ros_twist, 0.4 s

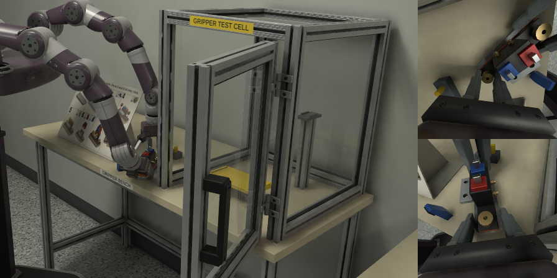R 500 1 21, 7 78 -62, 100 -9 0, 58. L 510 118 55, -1 1 -100, -86 -51 0, 28. Base. Camera 965 -1600 711, -13 94 -32, 99 16 4

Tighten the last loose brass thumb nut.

right_twist: {linear: {x: 0.000, y: 0.000, z: 0.000}, angular: {x: 0.00, y: 0.00, z: 0.00}}
right_gripper: {position: 0.040}
left_twist: {linear: {x: 0.000, y: -0.001, z: -0.008}, angular: {x: 0.00, y: -0.01, z: 0.02}}
left_gripper: {position: 0.003}
cmd_vel: {linear: {x: 0.000, y: 0.000}, angular: {z: 0.000}}
